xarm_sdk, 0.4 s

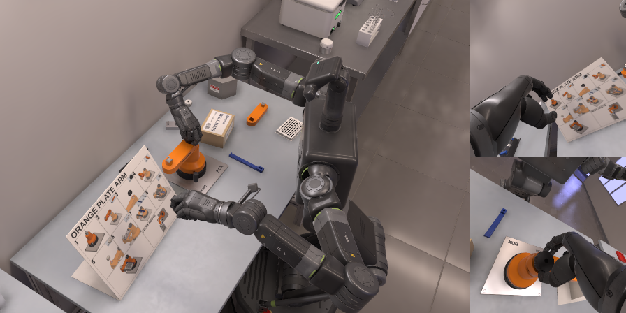R 484 -104 187, 0 0 -100, -79 61 0, 41, tips 13 18 124, 24 75 125, 6 74 125, -10 40 65, -21 39 59. L 401 371 371, 51 -14 -85, -82 22 -53, 30, tips 15 -24 124, 24 -69 126, 6 -69 125, -10 -40 66, -22 -40 59. Base. Camera 222 1128 1423, 5 -69 -73, -99 -14 7
right.set_servo_cartesian([484.2, -103.8, 186.9, -179.8, -0.1, -127.8])
right.set_gripper_position(367)
right.move_thumb(13.5, 18.0, 124.3)
right.move_index(23.9, 75.0, 125.4)
right.move_middle(6.0, 73.8, 124.7)
right.move_ring(-10.0, 40.3, 65.5)
right.move_little(-21.4, 38.9, 59.2)
left.set_servo_cartesian([400.9, 370.7, 371.4, -148.0, 0.0, -105.0])
left.set_gripper_position(264)
left.move_thumb(15.4, -24.4, 124.1)
left.move_index(23.7, -69.3, 125.5)
left.move_middle(6.2, -69.2, 125.1)
left.move_ring(-9.5, -40.4, 66.0)
left.move_little(-21.8, -39.5, 59.4)
base.move(0.0, 0.0, 0.0)

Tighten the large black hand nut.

right.set_servo_cartesian([483.3, -105.0, 186.8, -180.0, -0.3, -180.3])
right.set_gripper_position(218)
right.move_thumb(18.0, 42.1, 119.0)
right.move_index(22.9, 61.5, 123.3)
right.move_middle(6.0, 61.2, 122.4)
right.move_ring(-10.0, 40.3, 61.1)
right.move_little(-20.4, 40.3, 55.6)
left.set_servo_cartesian([400.4, 369.6, 372.1, -147.9, 0.1, -105.0])
left.move_thumb(15.4, -24.2, 124.8)
left.move_index(24.3, -69.3, 125.6)
left.move_middle(6.1, -69.1, 125.0)
left.move_ring(-9.5, -40.4, 66.1)
left.move_little(-21.6, -39.5, 59.5)
